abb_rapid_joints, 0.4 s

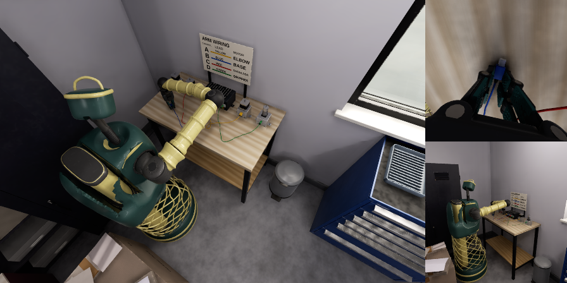R joints 101 7 78 101 99 79 -152, 607 219 19, 0 -1 -100, 89 -45 0, 17. Torso joints 551. Base. Camera -109 -789 1201, 42 37 -83, 56 -82 -8
MoveAbsJ [101.2,7.2,78.5,100.6,99.4,78.5,-151.8], vmax, fine, tool0;
g_MoveTo 16.8;
Set_torso [551.3];
Set_base [0.0,0.0,0.0];

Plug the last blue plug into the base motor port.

MoveAbsJ [102.2,7.2,79.3,100.5,100.5,79.4,-151.5], vmax, fine, tool0;
g_MoveTo 0.0;
